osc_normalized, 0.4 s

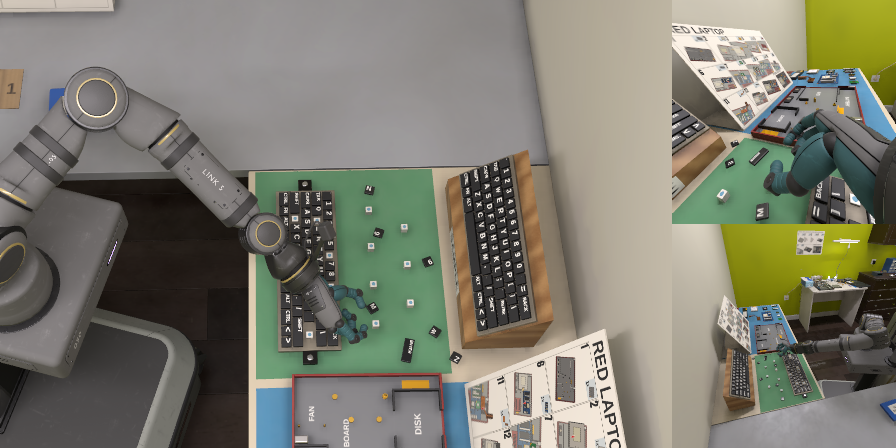R 607 105 69, 75 25 -61, 31 -95 0, 15, tips 14 20 91, 14 58 92, 5 37 62. Base. Camera 634 -398 1443, -7 43 -90, 97 25 4

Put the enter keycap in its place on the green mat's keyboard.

[0.149, -0.095, -0.086, -0.090, 0.131, 0.664, 0.62, 0.000, 0.000, 0.000, 0.000, 0.000, 0.000, 0.000, 0.000, 0.000, 0.000, 0.000, 0.000]
